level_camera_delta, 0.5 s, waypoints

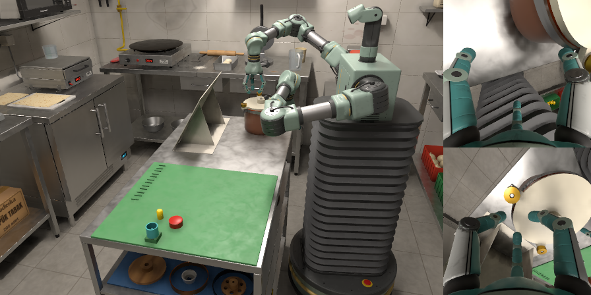R 146 593 1768, 0 100 0, 6 0 -100, 44, tips 0 -30 146, 26 15 147, -26 15 147. L 264 681 1551, -4 94 34, -10 -34 93, 142, tips 0 81 147, 71 -41 147, -71 -41 147. Base. Camera 779, -1 46 89, 100 3 0

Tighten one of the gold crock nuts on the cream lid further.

R500500501500500500501t500501500i500500500m500501499 L512500513500493500500t500510496i500500500m501500500 B500500500
